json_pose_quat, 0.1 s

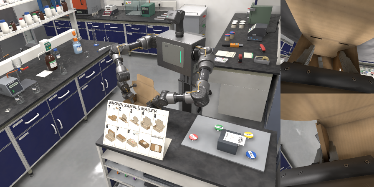R 471 -156 916, -34 -6 -94, 1 100 -6, 12. L 485 30 919, 0 -70 -71, 100 0 0, 72. Base. Camera 1415 1117 1995, -53 -65 -54, -73 68 -9
{"right": {"position": [0.471, -0.156, 0.916], "rotation": [0.175, -0.009, -0.984, 0.031], "gripper": 0.012}, "left": {"position": [0.485, 0.030, 0.919], "rotation": [0.270, 0.652, 0.655, -0.269], "gripper": 0.072}, "base": [0.000, 0.000, 0.000]}

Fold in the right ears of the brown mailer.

{"right": {"position": [0.471, -0.157, 0.909], "rotation": [0.176, -0.010, -0.983, 0.044], "gripper": 0.009}, "left": {"position": [0.486, 0.033, 0.918], "rotation": [0.269, 0.652, 0.656, -0.269]}}
